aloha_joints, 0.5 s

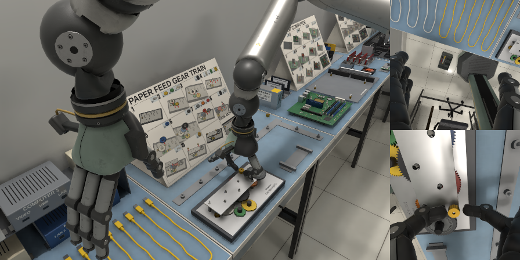R joints 109 13 -130 110 -51 6 -161, 453 -68 854, 0 0 -100, 96 -27 0, 21, tips 0 -20 129, 23 101 131, 0 18 131, -23 102 130. L joints -18 145 18 113 -56 42 -125, 474 341 1120, 0 0 -100, 0 -100 0, 126, tips 0 76 145, 23 -74 147, 0 -74 147, -23 -74 147. Torso joints 727. Base. Camera 233 533 1426, 44 -71 -55, -87 -49 -5
[-0.317, 2.531, 0.321, 1.973, -0.972, 0.731, -2.180, 1.00, 0.000, 0.076, 0.145, 0.023, -0.074, 0.147, 0.000, -0.074, 0.147, -0.023, -0.074, 0.147, 1.911, 0.221, -2.266, 1.927, -0.892, 0.112, -2.818, 0.16, 0.000, -0.020, 0.129, 0.023, 0.101, 0.131, 0.000, 0.018, 0.131, -0.023, 0.102, 0.130, 0.727, 0.000, 0.000, 0.000]

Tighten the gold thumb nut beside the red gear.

[-0.317, 2.531, 0.321, 1.973, -0.972, 0.731, -2.180, 1.00, 0.000, 0.076, 0.145, 0.023, -0.074, 0.147, 0.000, -0.074, 0.147, -0.023, -0.074, 0.147, 1.911, 0.221, -2.266, 1.927, -0.892, 0.112, -2.815, 0.08, 0.000, -0.019, 0.129, 0.023, 0.103, 0.128, 0.000, 0.010, 0.131, -0.023, 0.102, 0.129, 0.727, 0.000, 0.000, 0.000]
